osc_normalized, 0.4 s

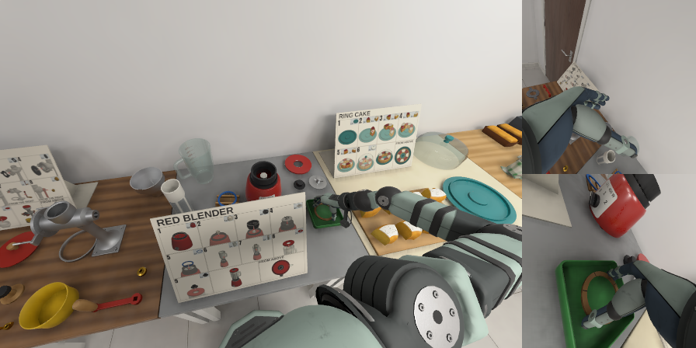R 351 -455 25, 0 -1 -100, 97 24 0, 78, tips 13 -8 104, 20 83 106, 5 84 106, -8 35 49. L 492 263 693, 55 -77 -33, -70 -64 32, 81, tips 13 10 103, 18 -89 104, 3 -89 105, -11 -90 102. Base. Head -28 49. Camera 122 -38 709, 58 -31 -75, -48 -88 0

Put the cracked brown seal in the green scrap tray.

[0.002, -0.002, -0.046, 0.000, 0.000, 0.000, -0.58, -0.004, 0.006, 0.003, 0.003, -0.007, 0.001, 0.000, 0.000, 0.000, 0.000, 0.000, 0.000, -0.002, 0.000, 0.001, 0.000, 0.000, 0.000, -1.00, 0.000, 0.000, 0.000, 0.000, 0.000, 0.000, 0.000, 0.000, 0.000, 0.000, 0.000, 0.000, 0.000, 0.000, 0.000, 0.000, 0.000]
